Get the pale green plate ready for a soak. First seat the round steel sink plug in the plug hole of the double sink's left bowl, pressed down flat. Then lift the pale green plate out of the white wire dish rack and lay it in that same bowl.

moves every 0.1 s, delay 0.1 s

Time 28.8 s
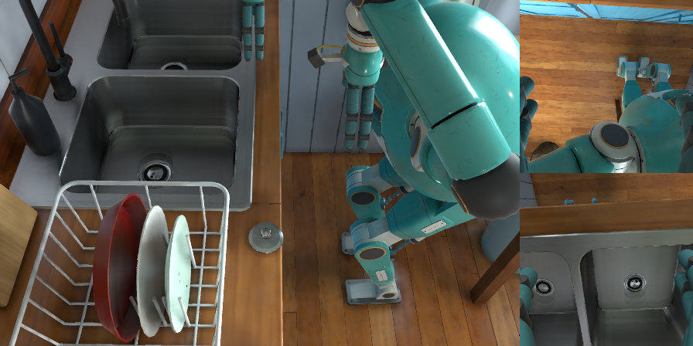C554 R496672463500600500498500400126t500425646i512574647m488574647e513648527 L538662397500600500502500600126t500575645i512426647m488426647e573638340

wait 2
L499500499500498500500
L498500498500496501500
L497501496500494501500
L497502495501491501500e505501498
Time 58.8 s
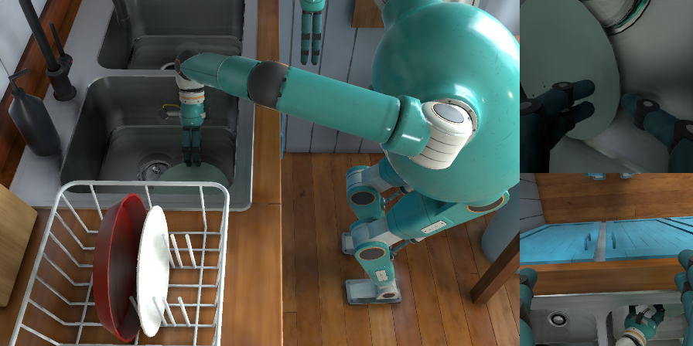C554 R526687478500600500498500400126t500425646i512574647m488574647e523643550 L458753445499586449502551586024t500522645i512481647m488481647e505673424

L506455504503499500500t500499501
L508452502505500500500
L510452502506500499500
L510452501506500499500
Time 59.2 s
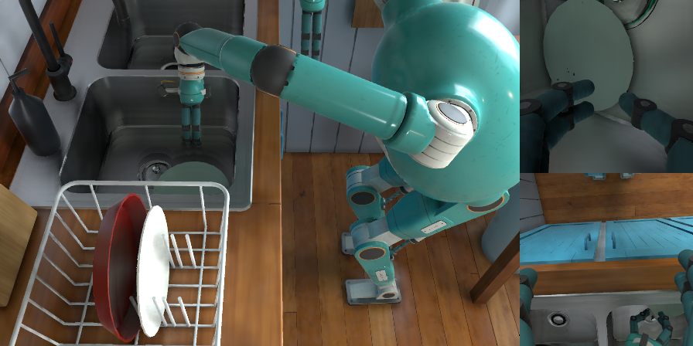C554 R526687478500600500498500400126t500425646i512574647m488574647e523643550 L460734447499588453501547588022t500520645i512481647m488481647e507660420

L510453501505500499500e511470487
L510455501505499500500e512471490
L509460502505499500500
L506470501504500499500
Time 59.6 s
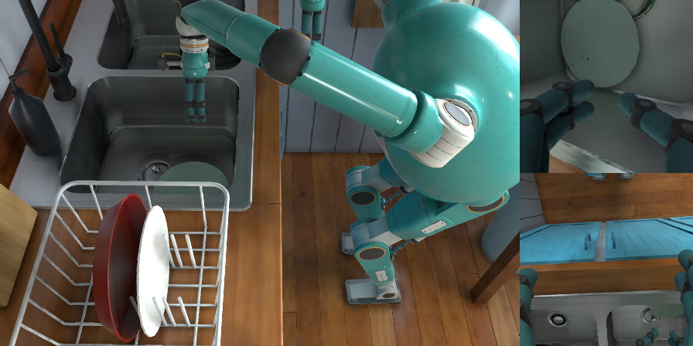C554 R526687478500600500498500400126t500425646i512574647m488574647e523643550 L464714448499592461502539592022t500520646i512481647m488481647e511647414

L504480500502500499500
L502490500501500500500
L501496500
hold
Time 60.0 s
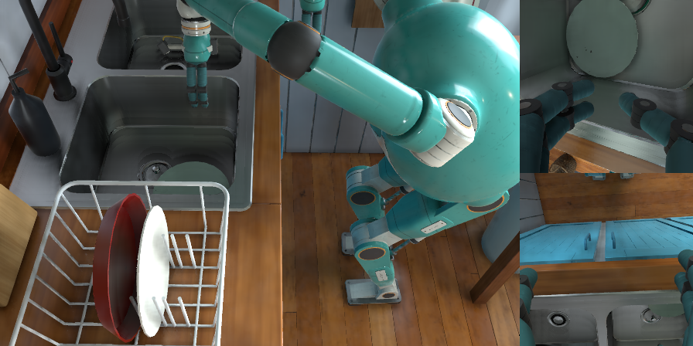C554 R526687478500600500498500400126t500425646i512574647m488574647e523643550 L466704448499593465502535593022t500520646i512481647m488481647e514642411

hold
hold
hold
hold
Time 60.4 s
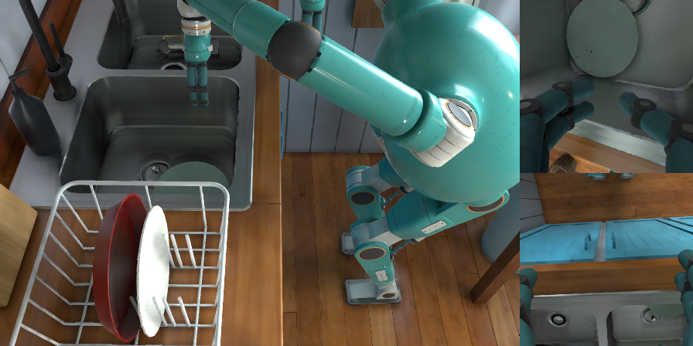C554 R526687478500600500498500400126t500425646i512574647m488574647e523643550 L466704448499593465502535593022t500520646i512481647m488481647e514642411

hold
hold
hold
hold
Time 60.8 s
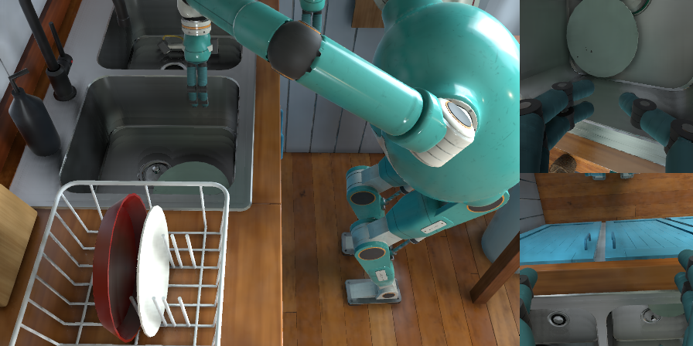C554 R526687477500600500498500400126t500425646i512574647m488574647e523643550 L466704448499593464502536593022t500520646i512481647m488481647e514642411

done
